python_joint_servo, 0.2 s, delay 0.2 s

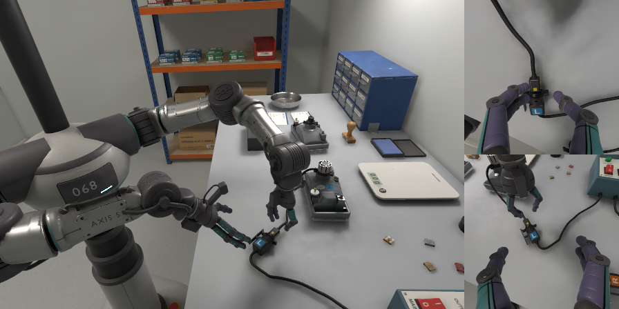R joints 98 -2 88 76 -95 -45 106, 385 171 131, 32 65 -69, 92 -40 4, 80, tips 0 -46 96, 8 45 97, -8 45 97. L joints 117 45 47 72 119 74 8, 403 293 60, -1 -5 -100, 99 -13 0, 27, tips 0 19 96, 8 -20 97, -8 -19 97. Torso joints 232. Camera 659 -64 528, -64 55 -54, 68 73 -5
right.servo_j([1.718, -0.032, 1.528, 1.320, -1.656, -0.780, 1.844])
right.gripper.move(0.080)
right.move_thumb(0.000, -0.046, 0.096)
right.move_index(0.008, 0.045, 0.097)
right.move_middle(-0.008, 0.045, 0.097)
left.servo_j([2.036, 0.788, 0.816, 1.259, 2.076, 1.298, 0.137])
left.gripper.move(0.027)
left.move_thumb(0.000, 0.019, 0.096)
left.move_index(0.008, -0.020, 0.097)
left.move_middle(-0.008, -0.019, 0.097)
torso.move(0.232)

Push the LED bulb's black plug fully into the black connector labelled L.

right.servo_j([1.719, -0.032, 1.527, 1.322, -1.657, -0.780, 1.846])
left.servo_j([2.088, 0.817, 0.802, 1.328, 2.043, 1.283, 0.175])
left.gripper.move(0.032)
left.move_thumb(0.000, 0.023, 0.096)
left.move_index(0.008, -0.023, 0.097)
left.move_middle(-0.008, -0.022, 0.097)
